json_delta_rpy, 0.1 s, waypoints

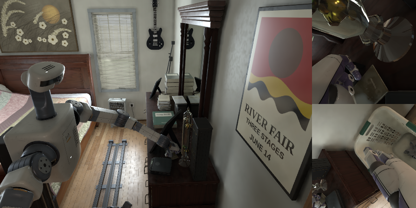R 422 -169 1130, 30 94 -17, 57 -32 -76, 30, tips 55 104 74, 27 143 97, 4 153 102, -18 145 98, -40 123 85. L 666 393 898, -10 33 -94, -95 -30 0, 32, tips 15 -15 109, 16 -78 108, 7 -45 63, -10 -43 57, -22 -41 51. Base. Camera 450 -763 1852, 8 91 -41, 100 -9 -1

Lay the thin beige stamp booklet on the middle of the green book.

{"right": {"position": {"x": 0.7, "y": 0.2, "z": -0.1}, "grip": 0.30, "thumb": {"thumb_x": 0.9, "thumb_y": -0.1, "thumb_z": 0.5}, "index": {"index_x": -0.1, "index_y": -0.8, "index_z": 0.2}, "middle": {"middle_x": 0.3, "middle_y": 0.3, "middle_z": 0.9}, "ring": {"ring_x": 0.1, "ring_y": -0.5, "ring_z": 0.3}, "little": {"little_x": 0.8, "little_y": -0.2, "little_z": -0.2}}, "left": {"position": {"x": -5.8, "y": 1.5, "z": 19.0}, "rotation": {"roll": -0.1, "pitch": 0.0, "yaw": -0.5}, "grip": 0.17, "thumb": {"thumb_x": 0.1, "thumb_y": -8.0, "thumb_z": -1.9}, "index": {"index_x": 1.0, "index_y": 7.0, "index_z": -2.0}, "middle": {"middle_x": 0.0, "middle_y": 0.0, "middle_z": 0.6}, "ring": {"ring_x": -0.1, "ring_y": -1.0, "ring_z": -0.9}, "little": {"little_x": 0.4, "little_y": 0.0, "little_z": 0.1}}, "base": {"forward": -0.2, "left": 0.2, "turn_left": 0.0}}
